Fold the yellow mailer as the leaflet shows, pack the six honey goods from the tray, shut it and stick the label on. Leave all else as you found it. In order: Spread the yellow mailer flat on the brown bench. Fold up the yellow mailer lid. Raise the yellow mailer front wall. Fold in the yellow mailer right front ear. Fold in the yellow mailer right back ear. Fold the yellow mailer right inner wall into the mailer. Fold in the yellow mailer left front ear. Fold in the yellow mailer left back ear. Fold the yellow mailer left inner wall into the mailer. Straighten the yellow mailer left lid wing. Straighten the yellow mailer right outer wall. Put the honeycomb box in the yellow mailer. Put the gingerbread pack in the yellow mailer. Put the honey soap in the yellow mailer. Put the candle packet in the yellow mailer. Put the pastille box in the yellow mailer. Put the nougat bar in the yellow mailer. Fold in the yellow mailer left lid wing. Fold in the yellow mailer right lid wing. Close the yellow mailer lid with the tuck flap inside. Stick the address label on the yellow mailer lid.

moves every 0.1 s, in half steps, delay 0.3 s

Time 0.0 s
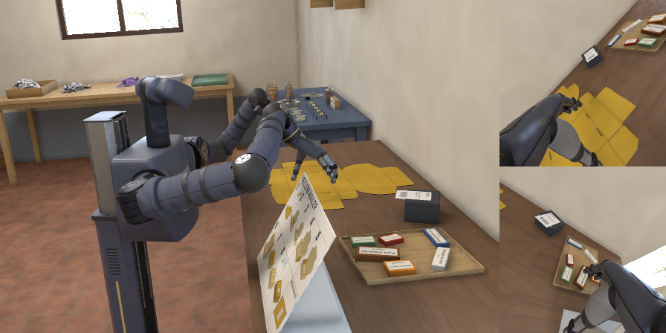C518 R540629615500600500598500481096t515488623i521606624m504606625r487607622l472604602e495599543 L527636715500600500402500519096t515512623i521394624m504394625r487393622l472396602e462645756

hold
R493472501e490468502
R483432503e471422504
R474408503e457400506
R470408503e456412508
R468422498501500498500e463438502
R466436488500500496500e460446492
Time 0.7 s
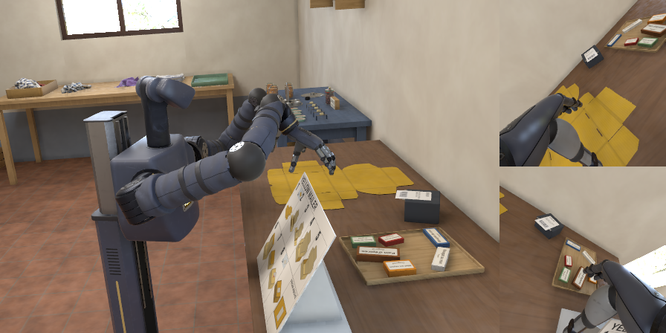C518 R537617615500600500598500481096t515488623i521606624m504606625r487607622l472604602e490586544 L527636715500600500402500519096t515512623i521394624m504394625r487393622l472396602e462645756

R461446466498500495500e452454470
R451452441497500492500
R451464423498500490500
R461478415498502490500
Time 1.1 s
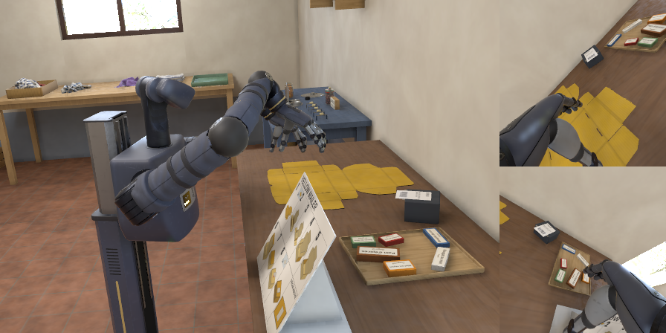C518 R530603612503600499598497481096t515488623i521606624m504606625r487607622l472604602e480574541 L527636716500600500402500519096t515512623i521394624m504394625r487393622l472396602e462645756

R475490414497504492500
R481496420495506491500
R483500421496508489500
R483502416496510489500
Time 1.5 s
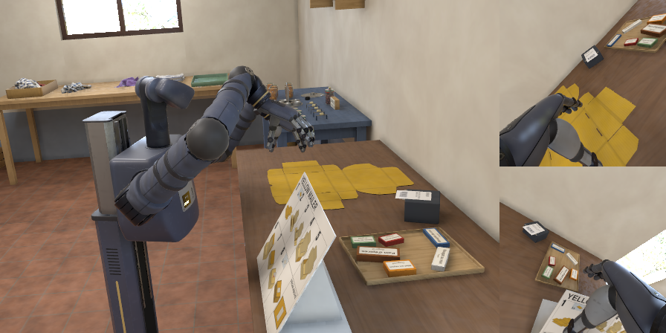C518 R521597595510599498597489480096t515488623i521606624m504606625r487607622l472604602e471574526 L527636715500600500402500519096t515512623i521394624m504394625r487393622l472396602e462645756

R482502413495510491500
R483502412495508491500e446524443
R483502412498508490500
R481502411496510489500
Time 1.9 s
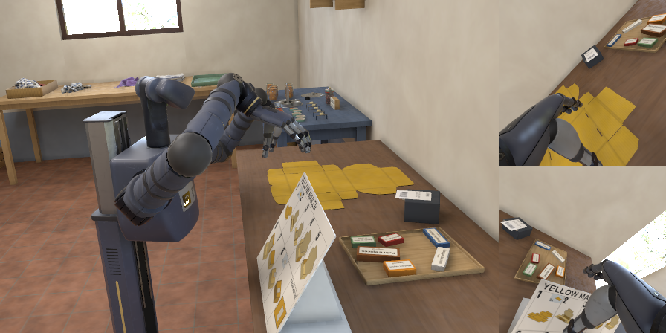C518 R518597577518598494595481474096t515488623i521606624m504606625r487607622l472604602e461579512 L527636715500600500402500519096t515512623i521394624m504394625r487393622l472396602e462645756

R480504408496510489500
R481504406496508489500
R480506404496508489500
R480508404495510491500
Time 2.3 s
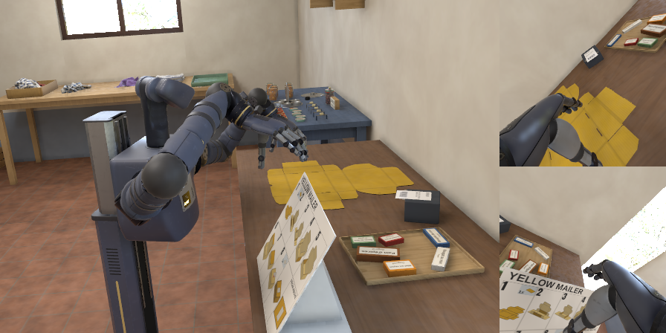C518 R514598557525596491591473468096t515488623i521606624m504606625r487607622l472604602e448587500 L527636715500600500402500519096t515512623i521394624m504394625r487393622l472396602e462645756

R486508429496508494500
R493504468
R500500496500500500500
hold
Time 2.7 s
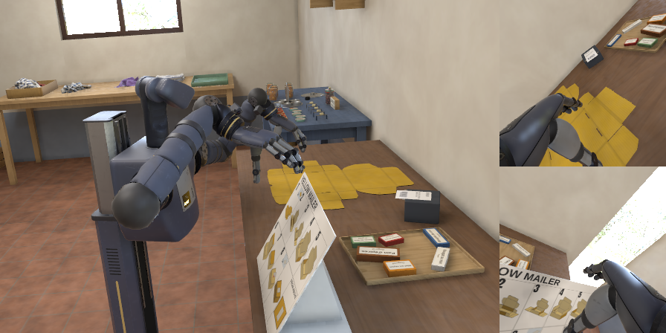C518 R510599538531594487587466463096t515488623i521606624m504606625r487607622l472604602e435598491 L527636715500600500402500519096t515512623i521394624m504394625r487393622l472396602e462645756

R499500502
hold
B499500500
B494500500
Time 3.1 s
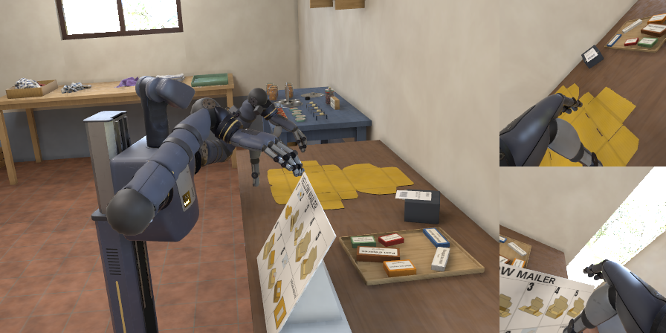C518 R510600537531594487587466463096t515488623i521606624m504606625r487607622l472604602e434598491 L527636715500600500402500519096t515512623i521394624m504394625r487393622l472396602e462645756

B484500500
B473500500
B463500500
B454500500
